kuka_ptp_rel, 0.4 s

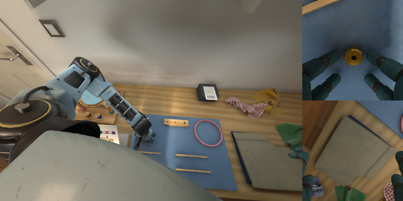R joints 86 94 -89 113 89 -87 -41, 378 -441 282, 0 0 -100, 50 87 1, 112, tips 19 -66 131, 19 66 131, -19 66 131, -19 -66 131. L joints 66 43 -126 121 36 -62 16, 263 153 27, 8 1 -100, -9 100 0, 35, tips 19 26 131, 19 -25 131, -19 -25 131, -19 26 131. Torso joints 812. Base. Head 29 57. Camera 114 32 718, 47 26 -84, 48 -88 0

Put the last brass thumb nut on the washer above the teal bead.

L: PTP_REL {A1 -0.27, A2 -0.16, A3 -0.04, A4 -0.40, A5 -0.19, A6 0.21, A7 0.05}
L: GRIP(26.9)
L: SET_thumb({thumb_x -0.1, thumb_y -5.0, thumb_z -1.1})
L: SET_index({index_x 0.0, index_y 6.1, index_z -0.9})
L: SET_middle({middle_x 0.0, middle_y 7.4, middle_z -2.1})
L: SET_ring({ring_x 0.0, ring_y -6.9, ring_z -2.1})
